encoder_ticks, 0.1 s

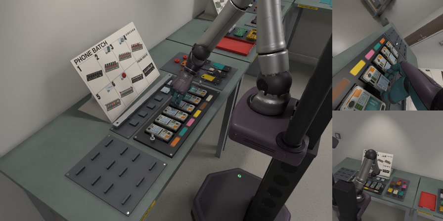R joints 31 28 23 126 54 36 -152, 403 56 27, 22 0 -98, 1 100 0, 37, tips 15 20 124, 23 73 125, 7 73 125, -10 42 56, -22 42 51. Torso joints 680. Camera 5 819 737, 39 -64 -67, -85 -52 0
2396,2367,2305,3487,2666,2455,319,37,15,20,124,23,73,125,7,73,125,-10,42,56,-22,42,51,680

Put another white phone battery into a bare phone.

2396,2367,2305,3487,2666,2454,319,46,15,16,125,23,79,125,7,78,125,-9,39,59,-21,39,54,680
